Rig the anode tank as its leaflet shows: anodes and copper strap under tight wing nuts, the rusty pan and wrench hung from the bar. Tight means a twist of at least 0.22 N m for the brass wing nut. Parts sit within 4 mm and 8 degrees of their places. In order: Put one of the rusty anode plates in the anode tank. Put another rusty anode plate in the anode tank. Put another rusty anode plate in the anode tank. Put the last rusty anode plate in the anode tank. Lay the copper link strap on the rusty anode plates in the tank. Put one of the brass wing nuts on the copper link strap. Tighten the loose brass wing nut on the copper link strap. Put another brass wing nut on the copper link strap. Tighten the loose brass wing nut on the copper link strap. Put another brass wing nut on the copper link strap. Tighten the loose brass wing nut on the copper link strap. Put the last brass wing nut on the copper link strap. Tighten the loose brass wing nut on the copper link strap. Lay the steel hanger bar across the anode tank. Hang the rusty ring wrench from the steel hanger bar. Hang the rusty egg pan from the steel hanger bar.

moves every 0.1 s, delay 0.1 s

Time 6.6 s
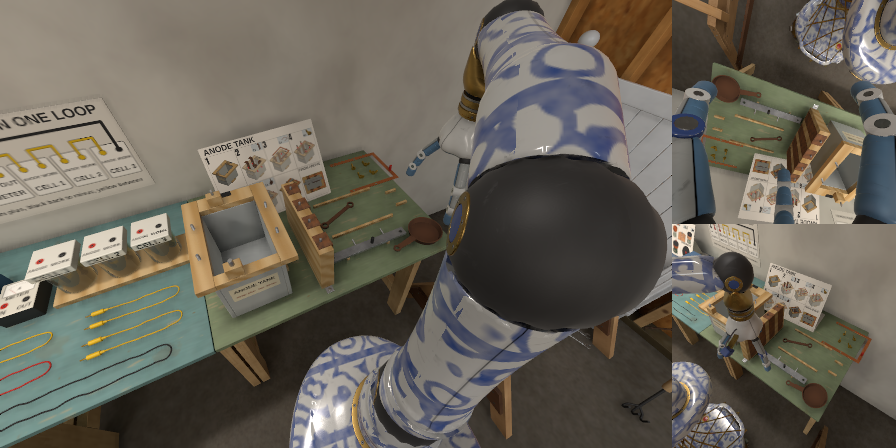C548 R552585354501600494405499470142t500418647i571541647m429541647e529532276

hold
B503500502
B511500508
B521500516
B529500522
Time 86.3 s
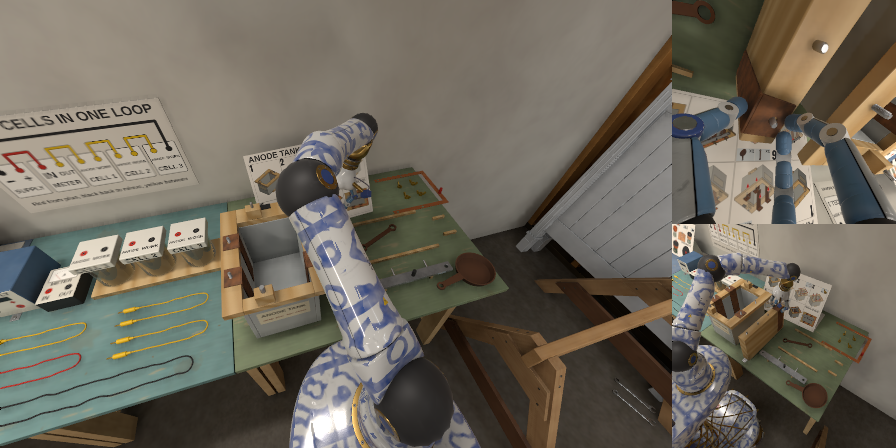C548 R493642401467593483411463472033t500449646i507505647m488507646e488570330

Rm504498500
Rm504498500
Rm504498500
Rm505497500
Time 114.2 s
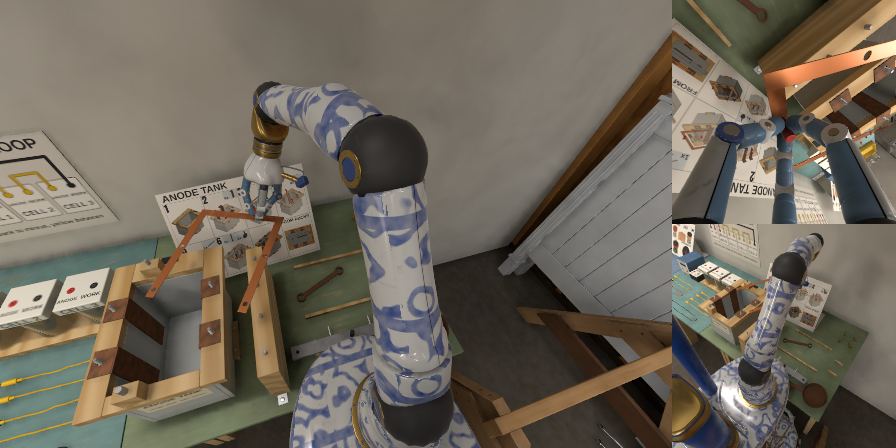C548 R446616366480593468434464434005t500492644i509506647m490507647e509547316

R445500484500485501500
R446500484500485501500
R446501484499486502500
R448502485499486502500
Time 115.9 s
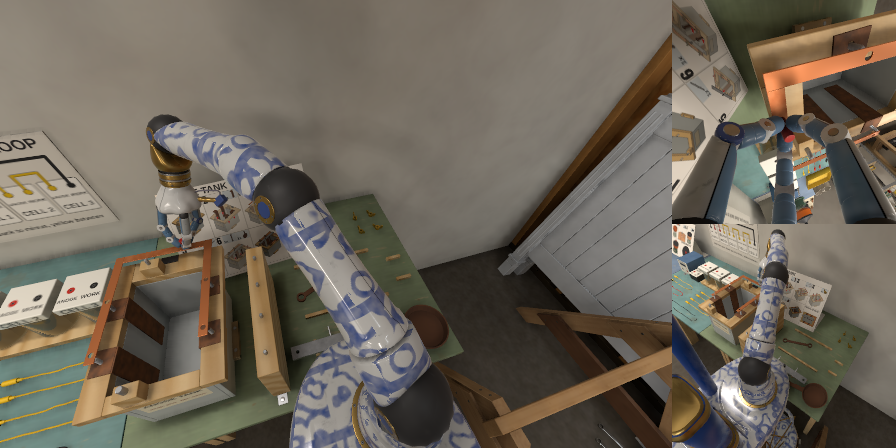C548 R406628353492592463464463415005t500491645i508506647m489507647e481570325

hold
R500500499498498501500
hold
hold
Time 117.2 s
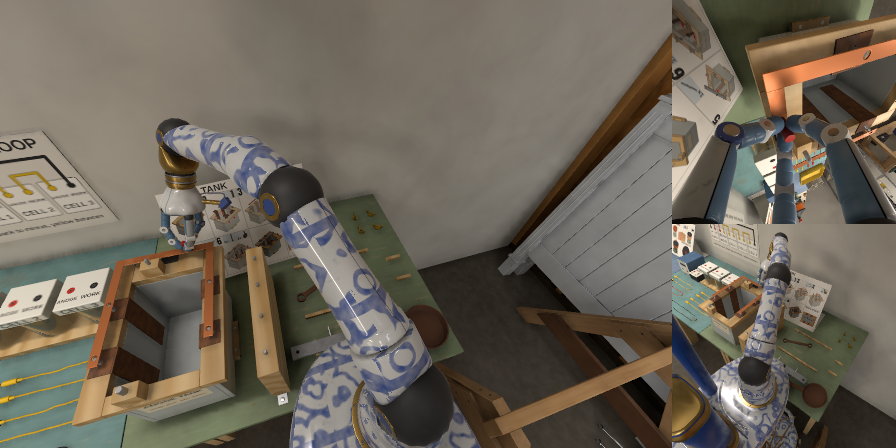C548 R407630353490590458467458416005t500491645i508506647m490507647e483571327

R500504500t499514493
hold
Rt499514493
Rt499514493m537481465
Rt499514493
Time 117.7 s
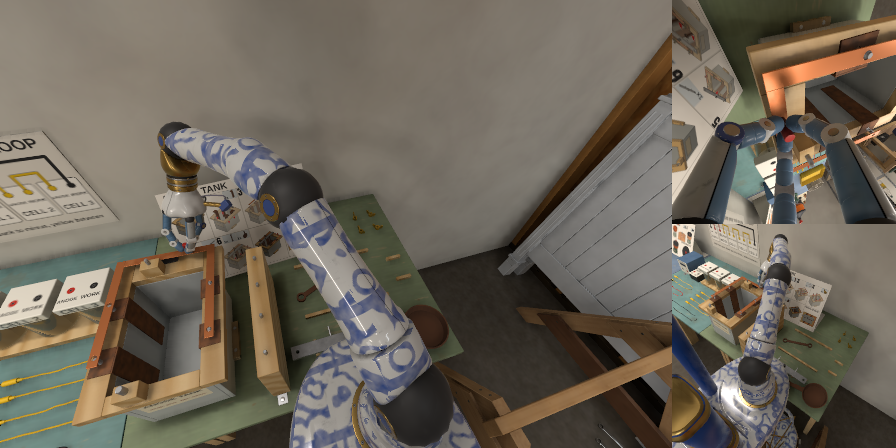C548 R407631353490590458467457416005t500491645i509506647m490507647e483571327

R501496500t499514493
R501493500t499513493
R500491500t499513493
R500492500t499513494
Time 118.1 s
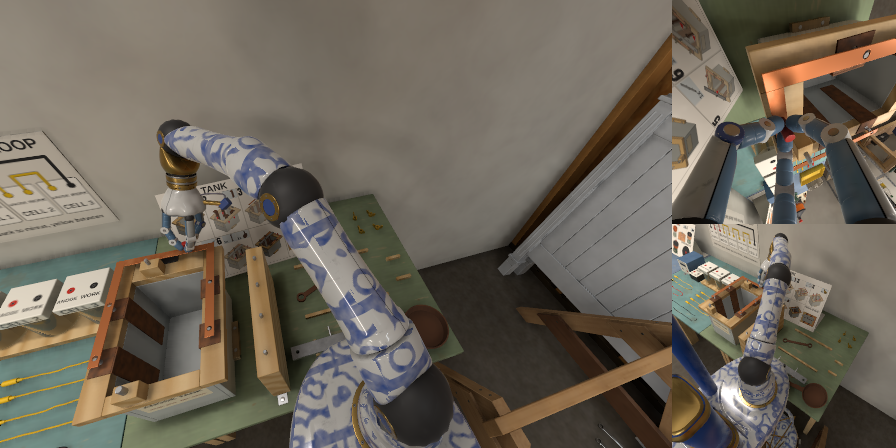C548 R407629353490590458467457416005t500491645i509506647m490507647e483571327

R500495500t499513494
Rt499513494
Rt499513493
Rt499513493
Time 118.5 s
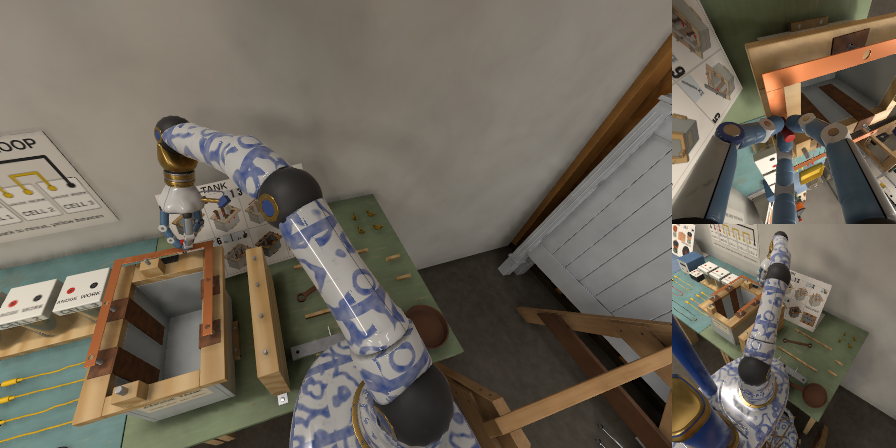C548 R407628353490590458467458416005t500491645i509506647m490507647e482571327

Rt499513493
R500500499499500500500t499513494
R500501499499499499500t499513494
R500502499t499513494
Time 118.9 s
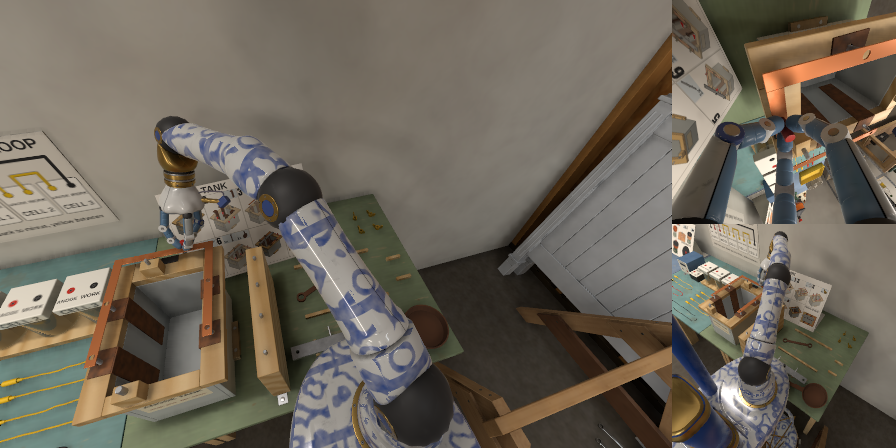C548 R407628353491590458467457416005t500491645i509506647m490507647e482572327

R500504500t499513494
R501506500t499513493
R501507499t499513493
R500504499t499513493
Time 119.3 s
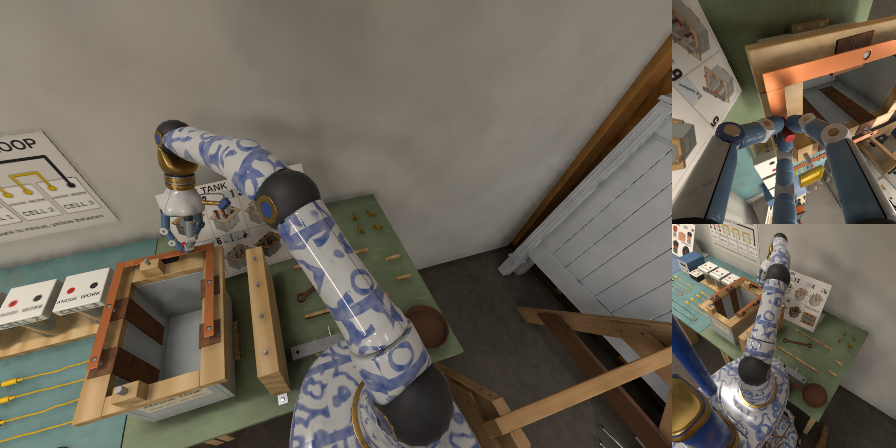C548 R407631353491590458467458416005t500491645i509506647m490507647e482572327

Rt499513494
Rt499513494
Rt499513494m537480464
Rt499513493
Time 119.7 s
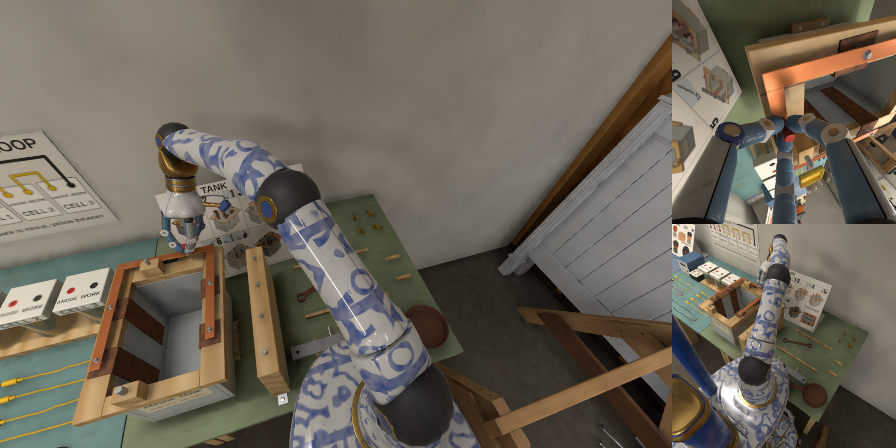C548 R407632353491590458467458416005t500491645i509506647m490507647e482572327

R501502500t499513493
R501505501t499513493
R500506501t499513494
R500505500t499513494
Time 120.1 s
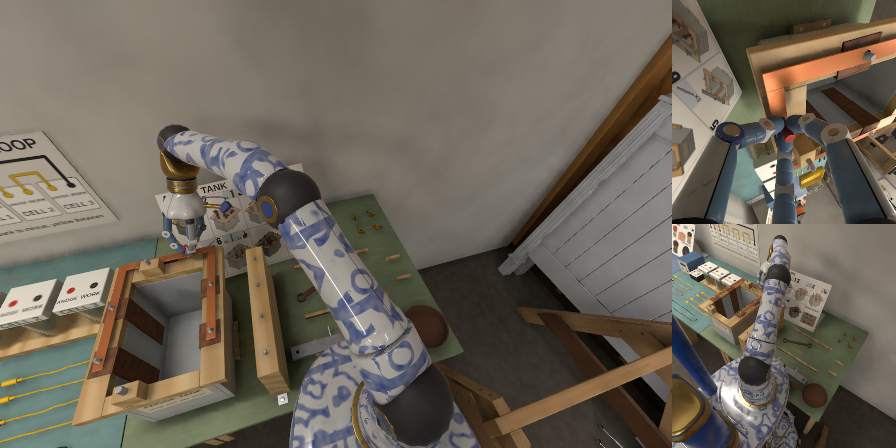C548 R407633353491590458467457416005t500491645i509506647m490507647e482573327

R500503500t499513494
R501500500t499513493
Rt499513493
Rt499513493
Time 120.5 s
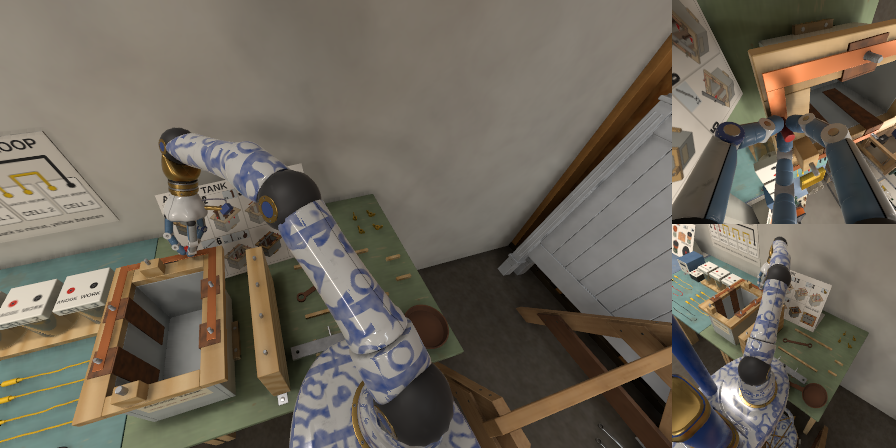C548 R407634353491590458467458416005t500491645i509506647m490507647e482573328

R500500500t499510495i473487478m531484475
Rt500503498i489496494m512494493
Rt500499500i500501500m499500500
Rt500499500i501501500m499501500
Rt500498500m499501499
Rt500497500i501501499m499501499
Rt500494500i505503499m496502499
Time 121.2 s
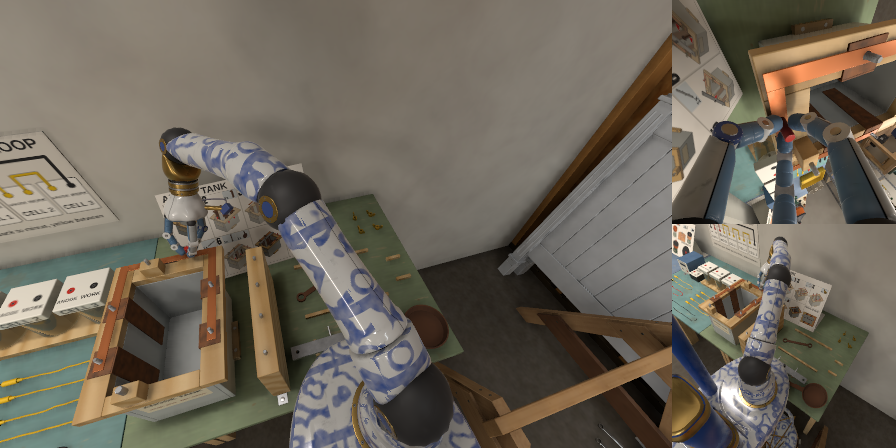C548 R407635353491590458468457416011t500489645i511507647m487509648e482573328

Rt500486501i511506499m491505499
Rt500489501i509504500m493503499
Rt500489502m495502500
Rt500490503
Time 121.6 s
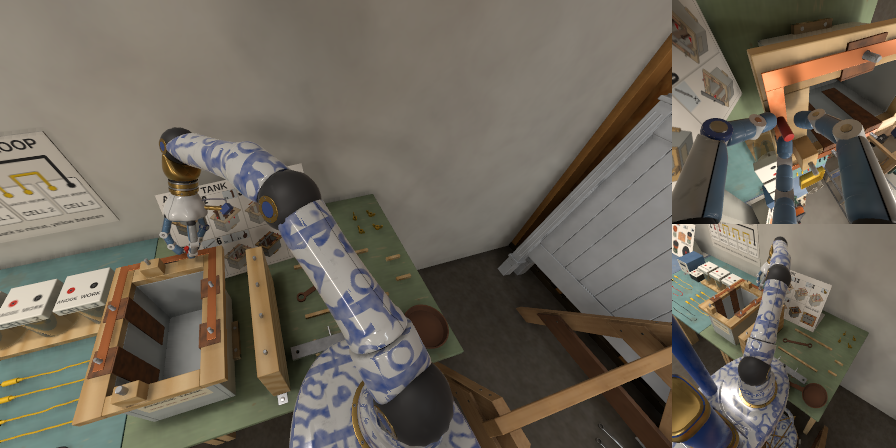C548 R407634353491590457468457416026t500481644i519512646m481512646e482573328

Rt500497501
hold
Rt500499501
hold
R500498500t500499502
R501491500
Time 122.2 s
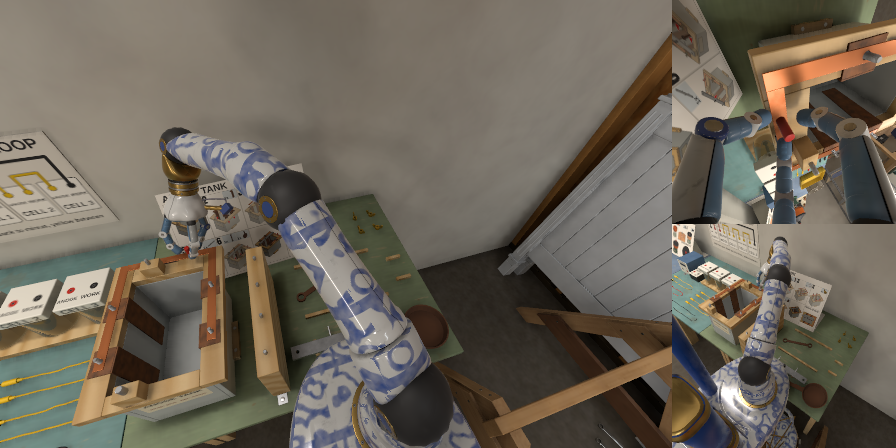C548 R407634353491590458468457416032t500476646i520512646m479512647e482573328

R501481500t500499501
R503470498t500501499
R504465497
R505468496
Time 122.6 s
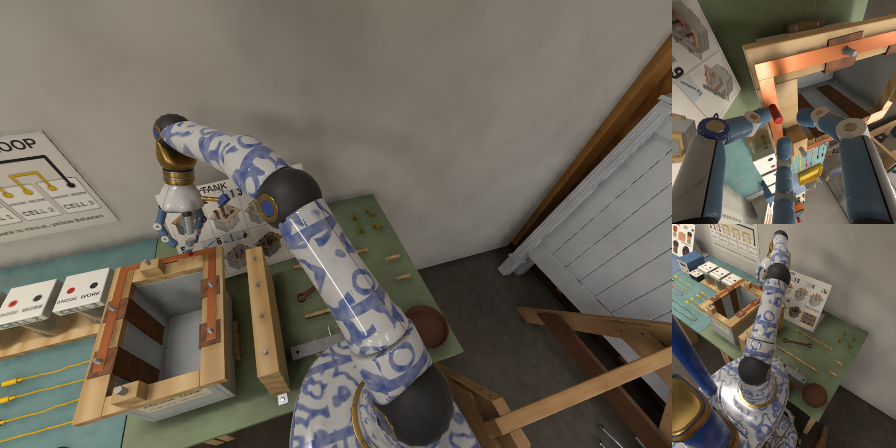C548 R408623352491590458467457416032t500476647i520512646m479512647e482570326

R504477496
R502488498
R501495500500500500500
hold
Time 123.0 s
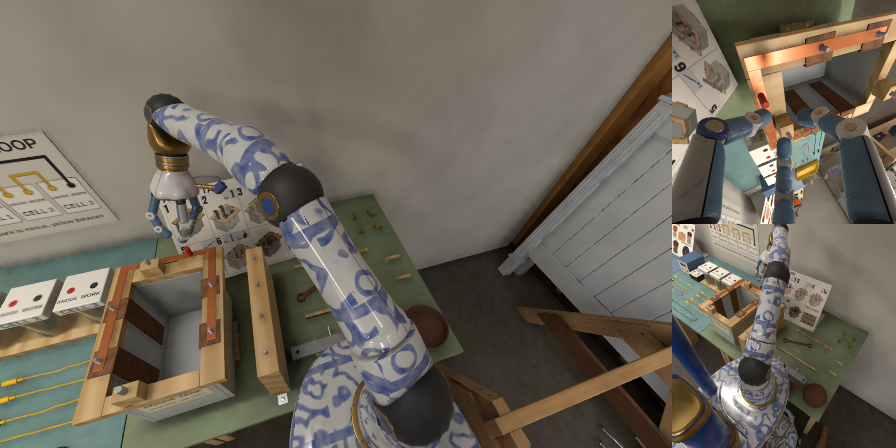C548 R409617352491590458467457416032t500476647i520512646m479512647e483568325

hold
hold
B499496500
B497490500
B497490500
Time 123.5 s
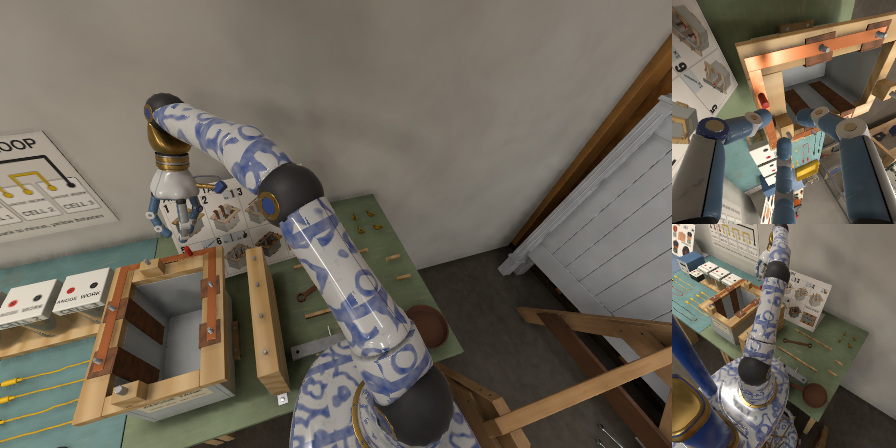C548 R409617352491590458467457416032t500476647i520512646m479512647e484568325

hold
hold
hold
hold
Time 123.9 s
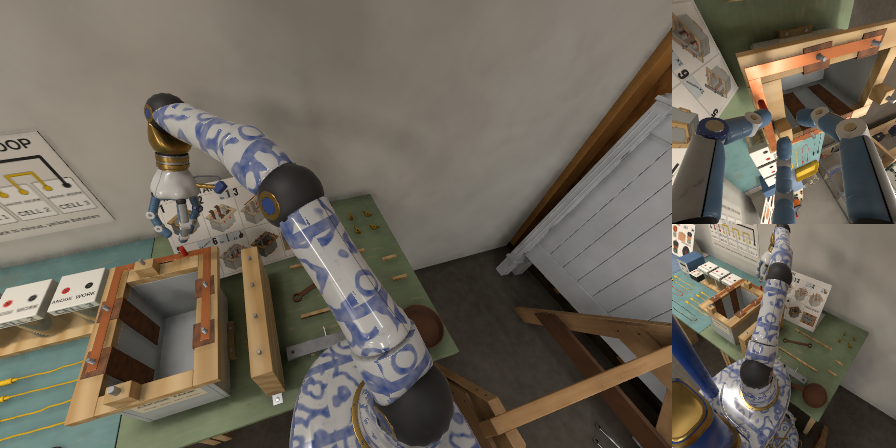C548 R409617352491590458467457416032t500476647i520512646m479512647e483568325

hold
hold
R509499504501505499500t500496500i504502500m497502500
R521498508502511499500
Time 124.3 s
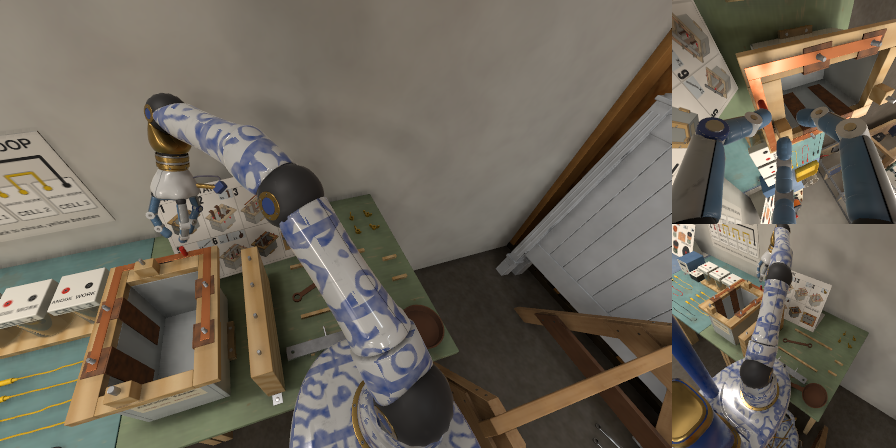C548 R409617352491590458467457416032t500476647i520512646m479512647e483568325

R535497513503517499500
R546497518504523498500
R555499523504529497500
R560501526504532496500
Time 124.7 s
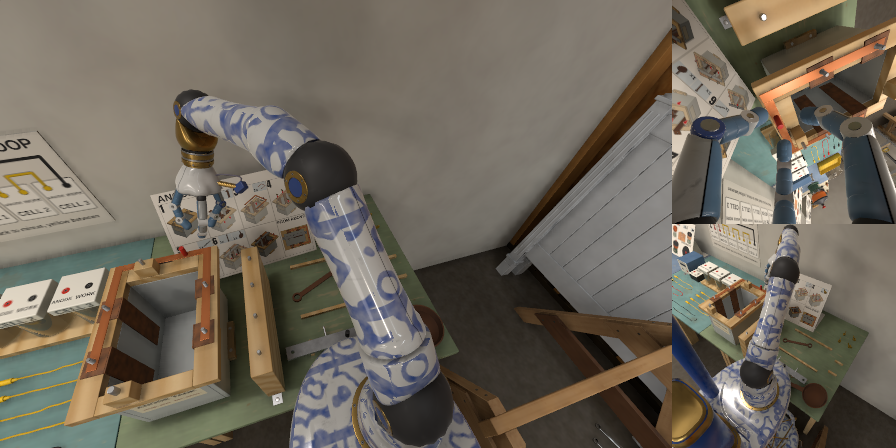C548 R422616358483592465447461424040t500472647i524514646m476514647e497555321

R564505530504533496500
R564508533503533495500
R562512535502532495500
R559516536502531495500
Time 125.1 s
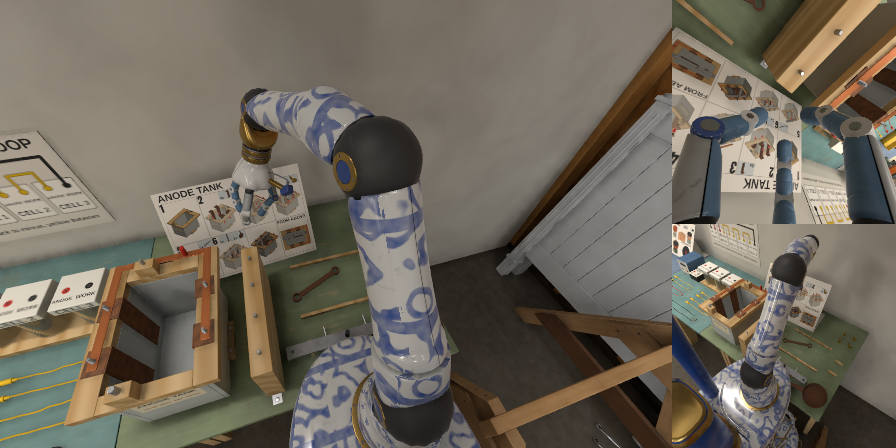C548 R452619373474595482413469462040t500472647i524514646m476514647e514544312

R557519536502531494500
R555522537501530494500
R552527537501529494500
R549531538501529494500
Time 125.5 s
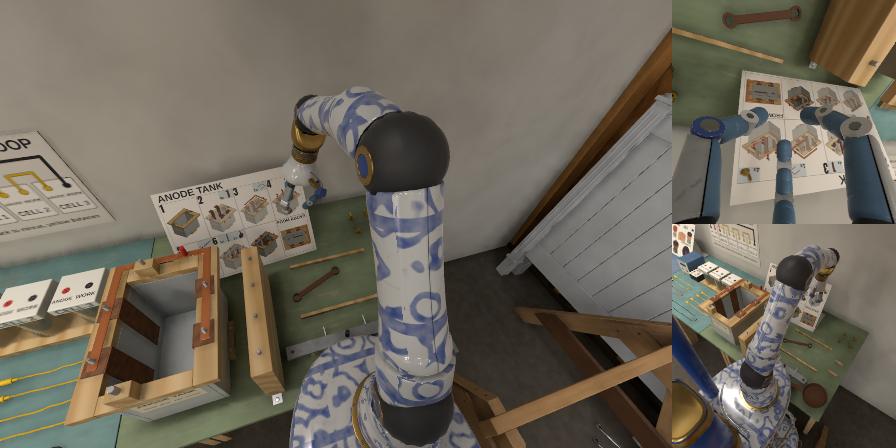C548 R477628390476597495403476503040t500472647i524514646m476514647e518545315

R547533538500528495500
R545534539499527495500
R544535541499526495500
R543537541499526496500
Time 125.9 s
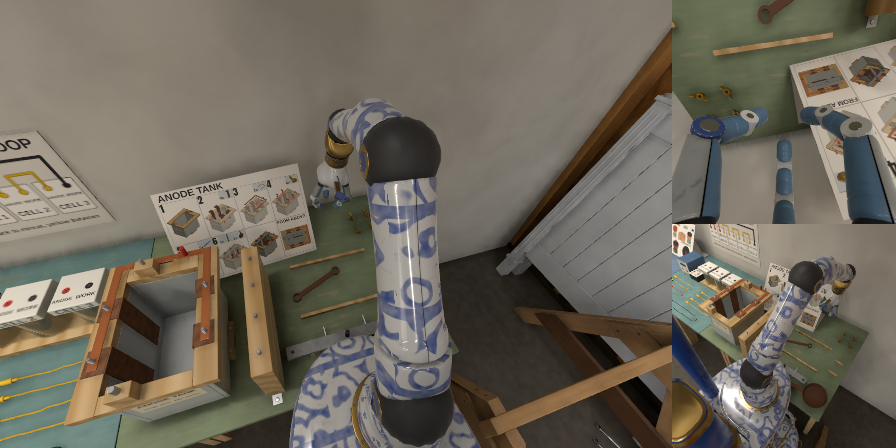C548 R498642406482598502411483543040t500472647i524514646m476514647e519554327

R543539542499525496500
R542540543499525496500
R539540542499525496500
R536541541499524497500
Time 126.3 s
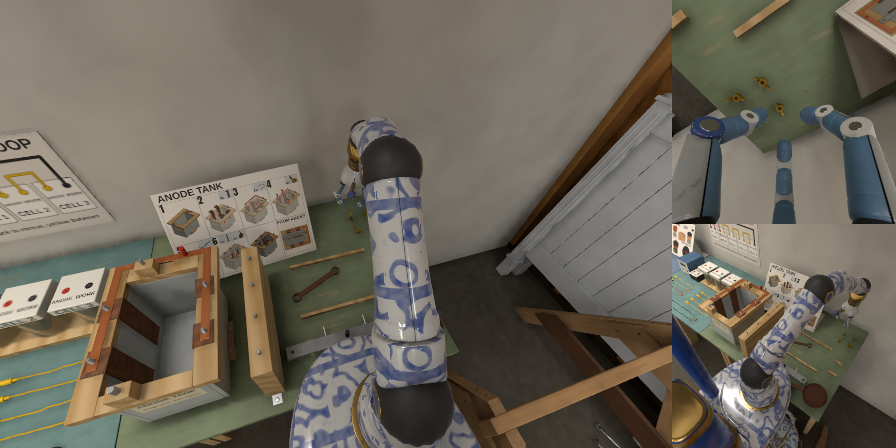C548 R517658424489599504432489573040t500472647i524514646m476514647e521573343

R531541537499520497500
R526540530499516497500
R514534517500509499500
R504527506501503500500
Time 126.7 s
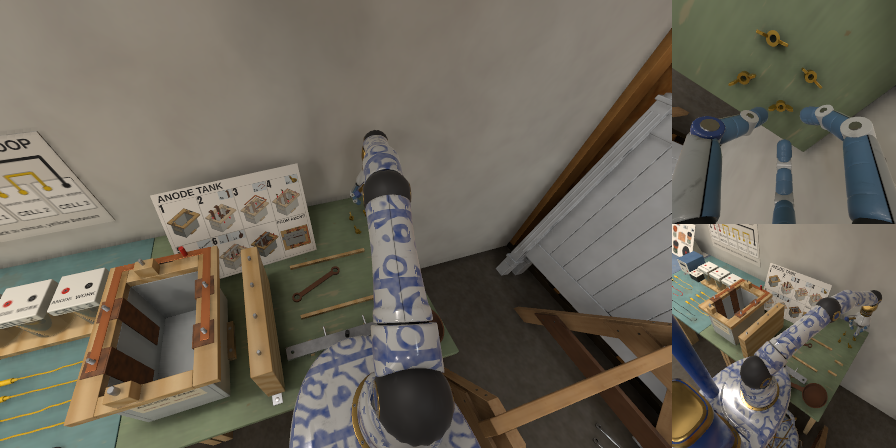C548 R530673436494600503453494588040t500472647i524514646m476514647e524594352

R499515501
hold
hold
hold
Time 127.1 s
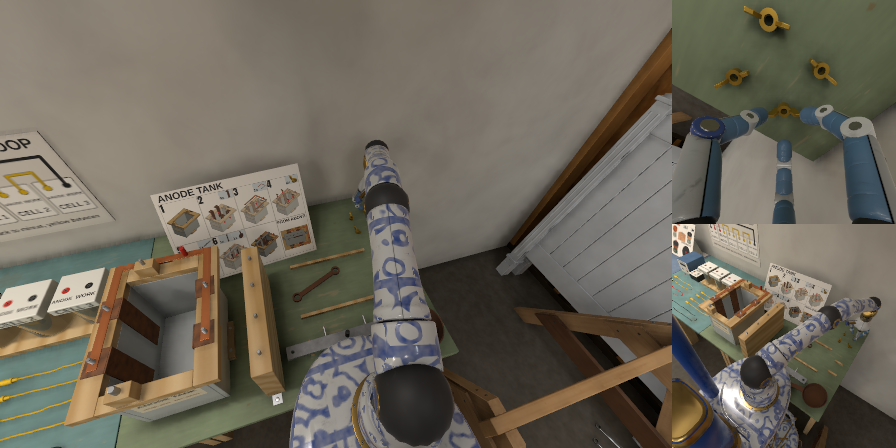C548 R531680438494600504456494589040t500472647i524514646m476514647e525601354

hold
hold
R499509499
R499517499
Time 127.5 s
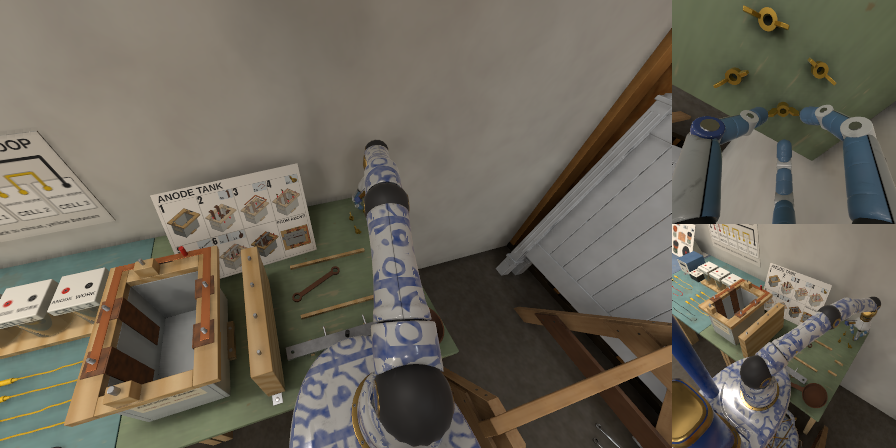C548 R531681438494600504456493589040t500472647i524514646m476514647e525601354

R499519499
R500516500
R500510499
R500503500
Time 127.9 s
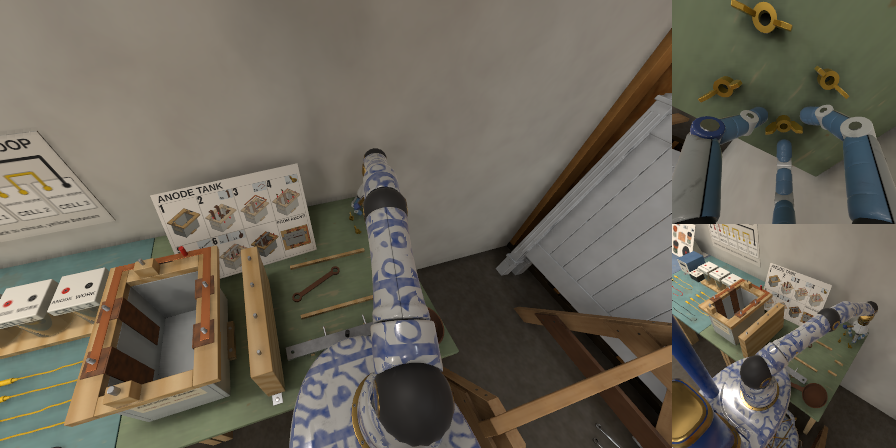C548 R531688438494600504456494589040t500473646i524514646m476514647e525604355

hold
hold
Rt500504501i496498500m505497500
hold
Rt500504500i496498500
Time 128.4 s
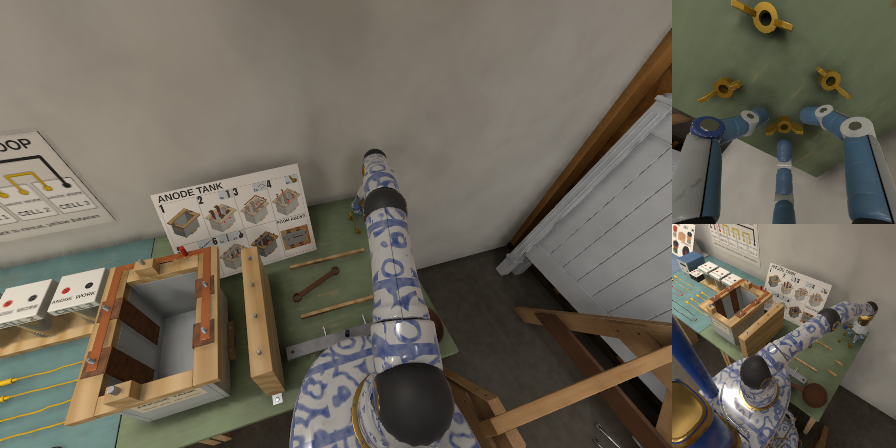C548 R531687438494600504455494589036t500474647i523513646m478513647e525604355

Rt500506500i496498500m505497500
Ri496498500m505497500
Rt500505500i496498500m505497500
Rt500505500i496497500m505497500
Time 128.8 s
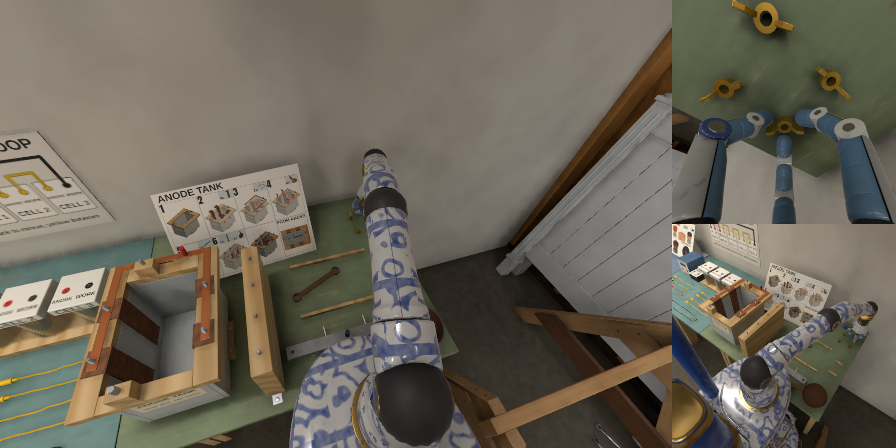C548 R531687438494600504455494589026t500479647i519511647m483510647e525605355

Rt500505500i496497500m505497500
Rt500505500i496497500m505497500
Rt500501500i495498500m501499499
Rt500499500i495498500
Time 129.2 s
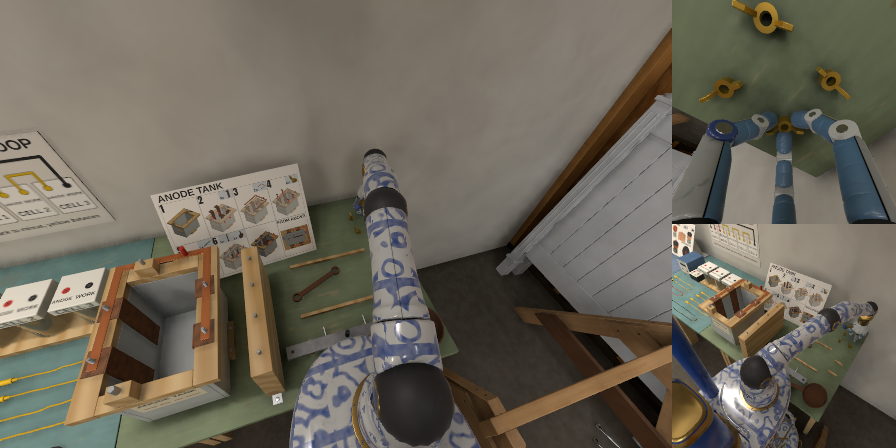C548 R531687438494600504455494589016t500484647i515508647m487508648e525604355

Ri494497500
Ri494497499
Rt500503499i495498498m505498498
Rt500508497i490495494m511494495
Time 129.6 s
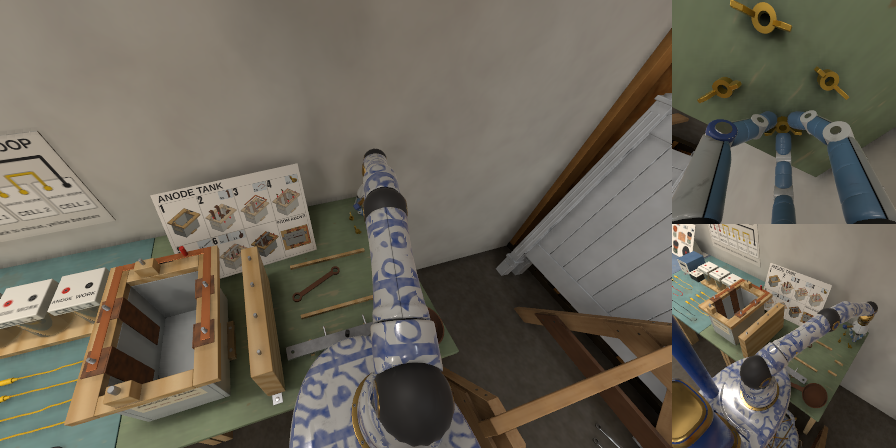C548 R530688438494600504455493589015t500483647i511506647m486508647e525604355

Rt500512494i485492490m517491490
Rt500513494i484492490m518490490
hold
Rm516490490
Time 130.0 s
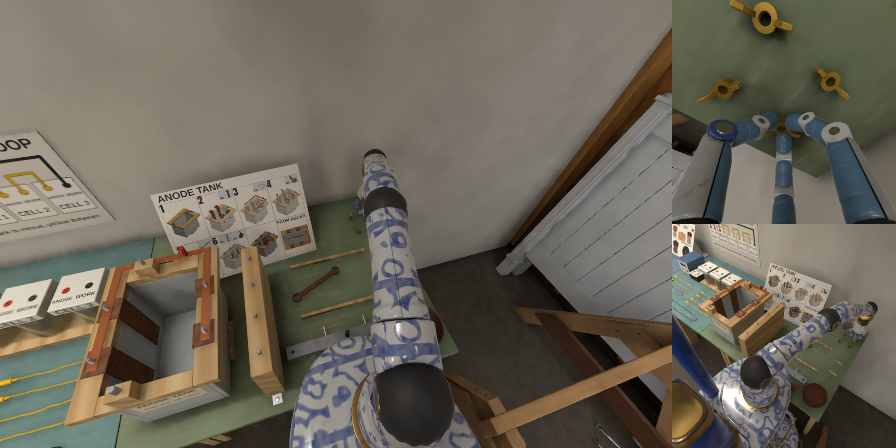C548 R530688438494600504456494589011t500485646i509505646m488507646e525604355

Ri486492491
hold
R500495501
R500485500
R498472496500497500500
R493463490500493500500
